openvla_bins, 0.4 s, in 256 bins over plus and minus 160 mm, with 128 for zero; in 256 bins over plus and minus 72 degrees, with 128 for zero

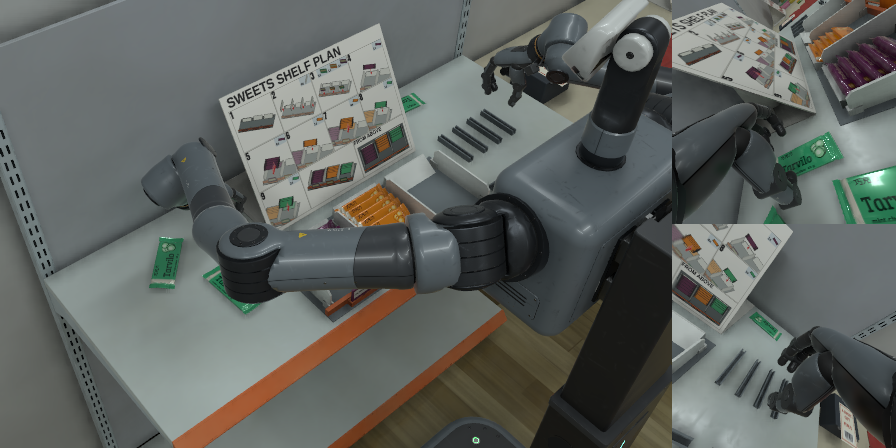R 362 -285 1714, -3 68 73, -66 -56 50, 42, tips 17 17 124, 26 76 125, 6 76 125, -13 40 67. L -229 4 1554, -3 68 73, -52 62 -59, 34, tips 17 -11 111, 27 -81 113, 6 -44 75, -13 -40 66. Base. Camera 1194, 3 -69 -73

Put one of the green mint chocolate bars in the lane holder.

128 128 128 128 128 128 113 128 128 128 128 128 128 128 128 128 128 128 128 128 139 140 127 128 129 92 128 128 128 128 128 128 128 128 128 128 128 128 128 128 128
